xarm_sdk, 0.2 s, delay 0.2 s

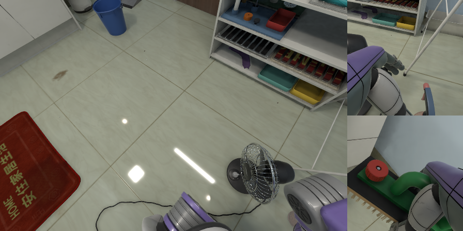R 142 -489 441, 1 0 -100, 47 -88 0, 46, tips 16 10 124, 19 71 125, 4 71 124, -13 70 121. L 220 408 307, 50 34 -80, 61 -79 3, 96, tips 15 12 123, 21 -106 124, 4 -106 125, -13 -107 122. Base. Camera -260 134 1013, -35 26 -90, 69 72 -6
right.set_servo_cartesian([142.5, -489.1, 441.4, 179.7, -0.2, 28.3])
right.set_gripper_position(406)
right.move_thumb(16.3, 10.2, 123.9)
right.move_index(19.4, 71.2, 125.5)
right.move_middle(4.5, 70.8, 124.4)
right.move_ring(-12.7, 69.8, 121.4)
left.set_servo_cartesian([219.6, 407.6, 306.8, 177.5, -37.1, 39.0])
left.set_gripper_position(850)
left.move_thumb(14.8, 12.0, 122.7)
left.move_index(20.8, -106.1, 123.6)
left.move_middle(3.7, -106.2, 125.2)
left.move_ring(-12.5, -106.9, 121.8)
base.move(0.0, 0.0, 0.0)

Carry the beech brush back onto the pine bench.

right.set_servo_cartesian([142.6, -489.2, 482.1, 179.8, -0.2, 28.3])
right.set_gripper_position(274)
right.move_thumb(18.7, 55.2, 111.9)
right.move_index(19.7, 47.2, 117.5)
right.move_middle(4.9, 58.9, 119.9)
right.move_ring(-11.5, 63.6, 119.5)
left.set_servo_cartesian([221.2, 407.5, 347.0, 177.5, -37.1, 39.0])
left.move_thumb(14.8, 12.1, 122.7)
left.move_middle(3.7, -106.4, 125.2)
left.move_ring(-12.4, -107.3, 121.8)
